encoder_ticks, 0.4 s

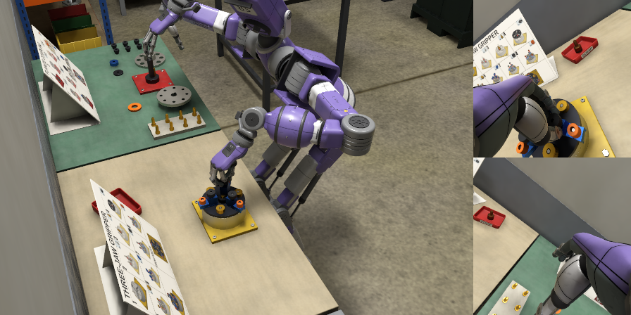R joints 133 49 -53 126 -94 113 -109, 421 -155 333, 0 0 -100, 100 0 0, 96, tips 15 -12 123, 21 106 124, 4 106 125, -13 107 122. L joints 148 93 -114 137 61 -71 56, 423 324 122, -1 0 -100, -99 -13 1, 18, tips 15 -31 124, 24 -64 125, 7 -64 125, -10 -41 59. Torso joints 365. Base. Camera 888 1447 1211, -32 -70 -64, -90 43 -2
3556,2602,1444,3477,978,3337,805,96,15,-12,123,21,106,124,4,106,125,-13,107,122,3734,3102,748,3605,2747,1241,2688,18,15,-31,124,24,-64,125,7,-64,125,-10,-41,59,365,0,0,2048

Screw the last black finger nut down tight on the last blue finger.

3556,2602,1443,3477,978,3337,804,96,15,-12,123,21,106,124,4,106,125,-13,107,122,3696,3124,789,3429,3170,1393,1889,4,18,-65,109,21,-46,119,6,-47,118,-10,-42,57,365,0,0,2048
